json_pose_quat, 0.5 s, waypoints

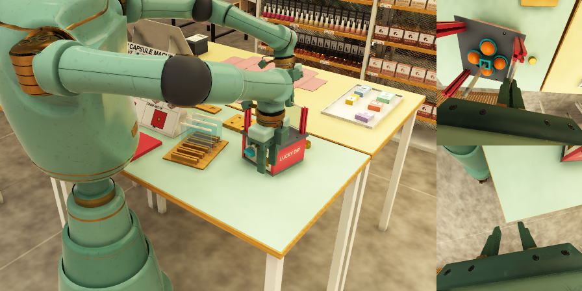R 507 -131 223, 0 0 -100, 61 80 0, 37. L 599 276 198, 18 -19 -97, 73 69 0, 3. Base. Camera 437 -1048 831, -5 85 -52, 100 5 0
{"right": {"position": [0.507, -0.131, 0.223], "rotation": [0.001, 0.319, 0.948, -0.001], "gripper": 0.037}, "left": {"position": [0.599, 0.276, 0.198], "rotation": [0.120, 0.392, 0.911, -0.051], "gripper": 0.003}, "base": [0.000, 0.000, 0.000]}

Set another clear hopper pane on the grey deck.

{"right": {"position": [0.507, -0.130, 0.223]}, "left": {"position": [0.598, 0.277, 0.195], "gripper": 0.024}, "base": [0.000, 0.000, -0.001]}
